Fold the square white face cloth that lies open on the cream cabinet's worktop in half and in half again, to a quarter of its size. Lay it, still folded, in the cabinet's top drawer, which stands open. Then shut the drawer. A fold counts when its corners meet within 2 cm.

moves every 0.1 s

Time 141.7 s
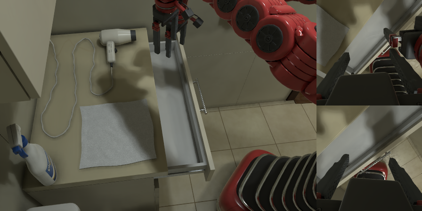C555 R517679446500600500561500579080e564598435 L507653423500600500561500579080e535574383

R504498499500500500460 L502499500500500500460
R504498499500500500460 L497500502503498500460e495506497
R504498499500500500460 L491502505507495500460e491511492
R504498499500500500460 L482505508512492500462e487516483
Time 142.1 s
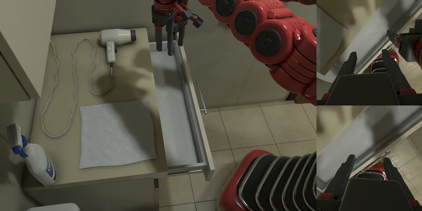C555 R517679446500600500561500579050e564598434 L505653424500600503559497581043e534575382

R504499499500500500469 L475507511517489500500e484518478
R501498497500499502500e504500506 L474508511518488500500e485520479
R498497493501496504500e507499510 L475507510517488500500e486518480
R495495490502494506500e510498510 L477505509515489501500e489518481
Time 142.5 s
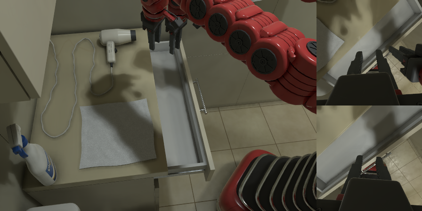C555 R516679445499600501560500580026e565598435 L497656427499598521549482585026e530580376

R491493486502492509500e512496505 L476505509515489501500
R485490480503489513500e515494500 L472505508517488501500
R480489474503486516500 L466504507519486502500
R477489470504483518500 L462504505520484502500e488518478
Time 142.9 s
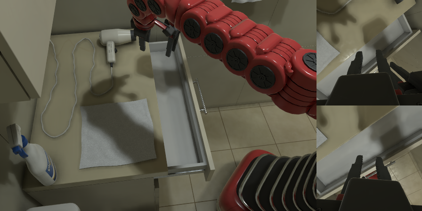C555 R512677440487599503551504586026e569595436 L489658429496594534539470587026e526586369

R476489469504483518500 L461503505520483502500
R475488468504482519500 L460503503520482503500
R475488468504482519500 L459504501519481503500
R476488469504482519500 L458504499518480504500
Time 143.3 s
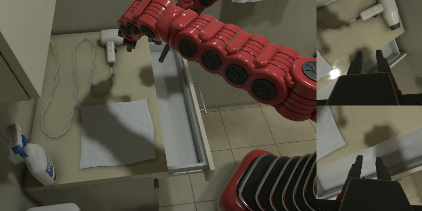C555 R503674429466594503531508595026e574593432 L474660431484583553522451584026e523592363

R476487469504483519500 L459505497518480503500
R475486469504483519500 L460505495517480504500
R475486468504482519500 L461506494517480504500
R476487467504482519500 L462508491516479504500
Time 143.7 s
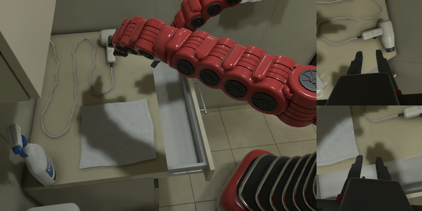C555 R496671420450586500513508599026e577593428 L463662429471574561508438578026e522600358

R476487467504482519500e503503489 L462510489516478504500e495516493
R476487467504483519500e499500487 L463512486515478504500e498517494
R477487470504484518500e497501488 L465514483513477504500e498519497
R480487473504486516500e497503490 L467517480512477504500
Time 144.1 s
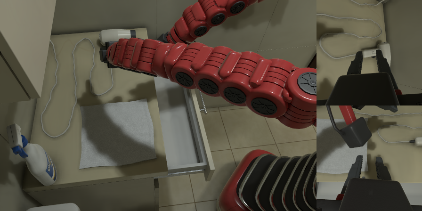C555 R487667409433574492491503600026e578594425 L449667425452561563492425566026e521606355

R486490480503490512500e499507495 L471517480511478503500
R493493487502494508500e500506497 L477516482509481503500
Re499505499 L484512486506485502500
L492507492
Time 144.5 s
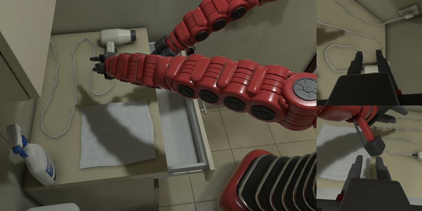C555 R484665405428568489484500599026e578595423 L442671420440554559483419557026e522614354

hold
R501498500
hold
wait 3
L502497501
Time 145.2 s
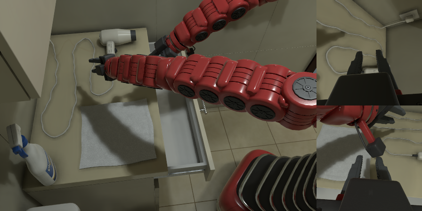C555 R484665405428568488484500599026e578595423 L441672419437553557481419555026e523614355

L503496501
hold
hold
L502497500501500500500
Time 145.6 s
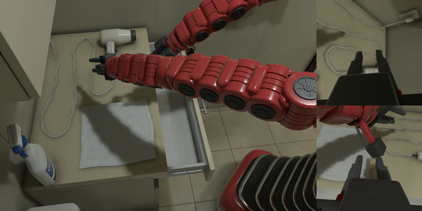C555 R484665405428568488484500599026e578595423 L441672419437553557481419555026e523614355

hold
hold
hold
hold
L501497501501498499500
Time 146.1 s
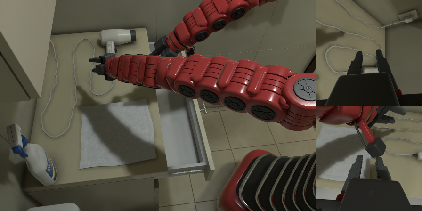C555 R484665405428568488484500599026e578595423 L441672419437553557481418555026e523614355

L499494501504496498500
L497491502509493496500
L494488502514489493500
L491485502518485490500
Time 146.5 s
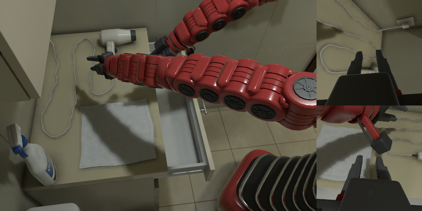C555 R484665405428568488484500599026e578595423 L440670419435551557473415545026e523614355

L488481501523482488500
L485478500527479486500
L483476499532475483500
L481474497537473481500
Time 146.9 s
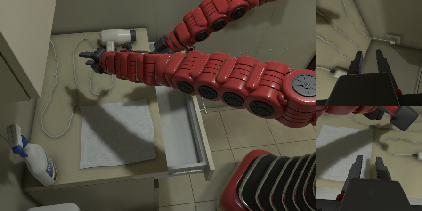C555 R484665405428568488484500599026e578595423 L435663420430545555452413510026e522613356

L479473495541470479500
L478473492545468478500
L478473490549467476500
L477473487553465475500
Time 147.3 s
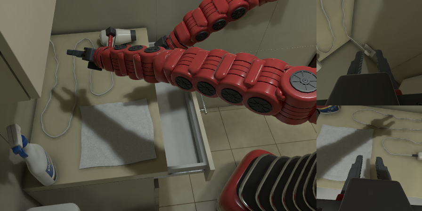C555 R484665405428568488484500599026e578595423 L427655417421536550440436452026e521612358

L477475484557464474500
L479477482560463474500e496500511
L480480478563462474500e497498511
L481483476565462474500e497496511
